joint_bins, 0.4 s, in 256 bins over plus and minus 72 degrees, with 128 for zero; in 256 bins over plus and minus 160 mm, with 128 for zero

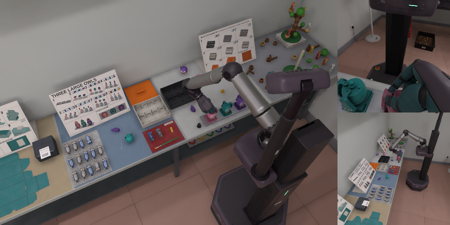R joints -14 63 12 72 -16 95 -135, 453 90 94, -7 -53 -84, -100 6 4, 0, tips 15 36 125, 16 57 126, 7 44 68, -10 42 60, -22 40 54. Torso joints 681. Base. Camera -402 734 1526, 54 -21 -81, -43 -90 -5

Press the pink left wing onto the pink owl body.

128 129 128 128 128 127 128 1 128 129 127 128 128 128 128 128 127 128 128 127 128 128 128 128 128 128 128
